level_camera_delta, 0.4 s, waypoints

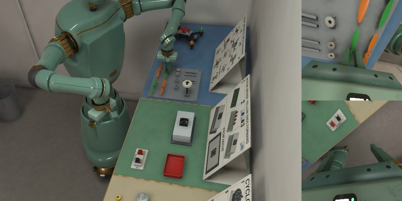R -224 939 856, 0 100 0, -60 0 -80, 110. L 47 1124 1457, 0 100 0, -98 0 21, 15. Base. Camera 2006, -3 68 73, 100 4 0

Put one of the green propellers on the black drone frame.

R500500500 L501459502500500500494 B500500500
